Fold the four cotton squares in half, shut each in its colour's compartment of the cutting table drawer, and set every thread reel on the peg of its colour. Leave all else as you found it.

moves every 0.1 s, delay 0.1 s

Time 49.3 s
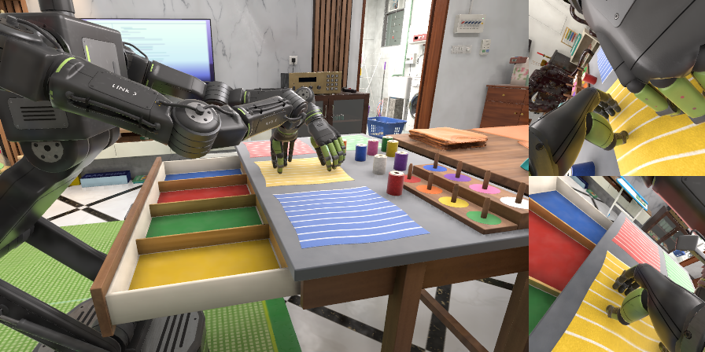C520 R510575470500600502487498599034t515524624i521572626m504572625r488572622l473574609e464531392 L548575473526596503477503597039t515480624i521426626m504425625r488426621l472424609e461527512

Rt499490500
hold
Rt499490501 Lt500504500i500499500
hold
hold
Li500499500
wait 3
R500505497
hold
Rt500491502
Lt501504501
L499505501
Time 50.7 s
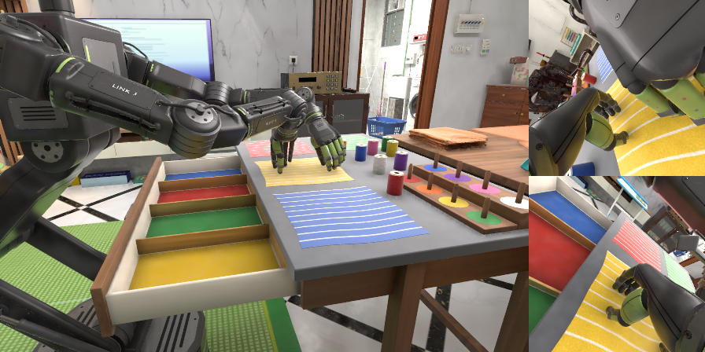C520 R510575470500600502487498599036t515521624i521572626m504572625r488572622l473574609e464531392 L548575473526596503477503597040t515480624i521426625m504425625r488426621l472424609e461527512

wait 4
R500505496
Rt500491500
Rt500492500
L499505502
hold
R500505496
Li500501500
Lt501505500
hold
hold
hold
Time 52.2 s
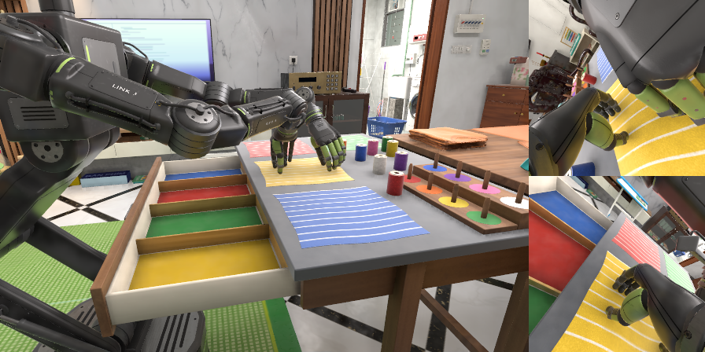C520 R510575470500600502487498599036t515522624i521572626m504572625r488572622l473574609e464531392 L548575473526596503478503597041t515481624i521426625m504425625r488426621l472424609e461527512

hold
Rt500497501i500498500r500495500l500495500
Rt501508499i500494499m500497500r500493500l500494500
Rt500501500i500498500m500499500r500497500l500497500
Rt501512497i500493498m500496499r500496500l500496500 Lt502503501
Rt500499500i500501500m500499500r500503500l500503500
Rt500499501 L499505502i501500501
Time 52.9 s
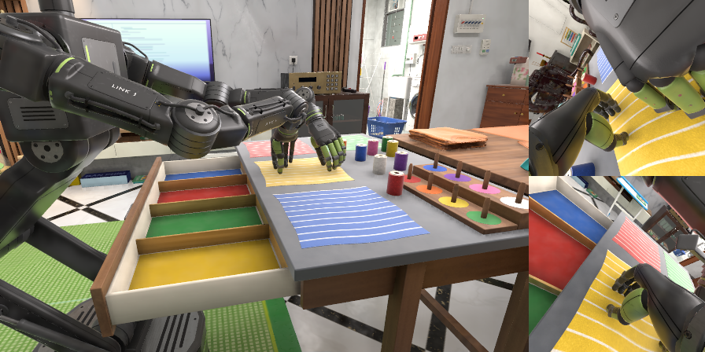C520 R510575469500600501487499599027t515526624i521566625m504569625r488567622l472569609e464531392 L548575473526596503478503597041t515482624i521426625m504425625r488426621l472424609e461527512

Rt499497501
Rl500501500
Li500499500
Lt501502500
hold
Rt500498501 Li500499499
Lt501502500
hold
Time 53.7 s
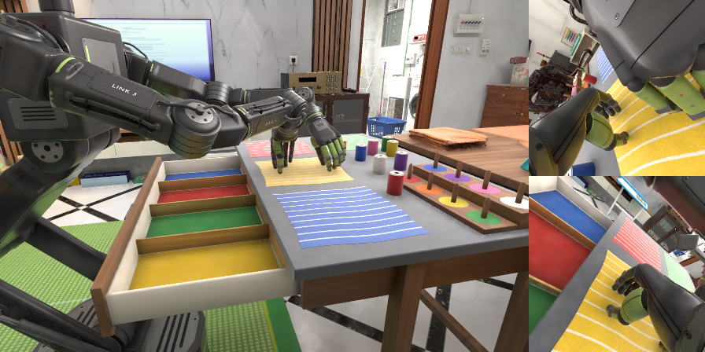C520 R510575469500600501487498599030t515524625i521569625m504569625r488570622l472572609e464531392 L548575473526596503477503597041t515481624i521425625m504425625r488426621l472424609e461526512

Lt501502500
hold
R500504498
Li500501501
Lt501501501
hold
Rt499498500
R499505499
hold
Li499500500
hold
L499505501
R500504498
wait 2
Li501500500
hold
